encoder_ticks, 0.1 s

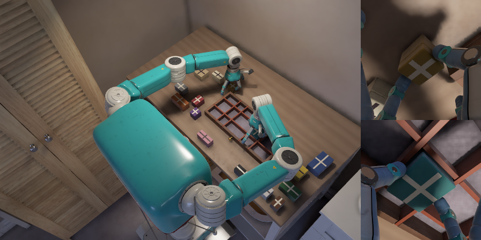R joints 74 26 -70 76 77 -86 -27, 501 -76 51, 0 0 -100, 1 100 0, 49, tips 0 -30 124, 95 0 110, 0 32 124, -96 0 109. L joints 77 23 -69 34 -99 81 -66, 621 209 41, 0 0 -100, 0 -100 0, 38, tips 0 26 123, 75 0 122, 0 -26 124, -76 0 122. Torso joints 454. Base. Camera -121 -517 1261, 27 50 -82, 77 -62 -13
2888,2339,1250,2910,2920,1064,1745,49,0,-30,124,95,0,110,0,32,124,-96,0,109,2921,2312,1267,2436,926,2975,1301,38,0,26,123,75,0,122,0,-26,124,-76,0,122,454,0,0,2048

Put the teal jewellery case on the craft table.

2886,2337,1249,2906,2919,1066,1743,33,0,-25,122,96,0,108,0,26,122,-96,0,109,2931,2329,1269,2462,930,2991,1314,45,0,31,123,78,0,120,0,-31,124,-79,0,120,454,0,0,2048
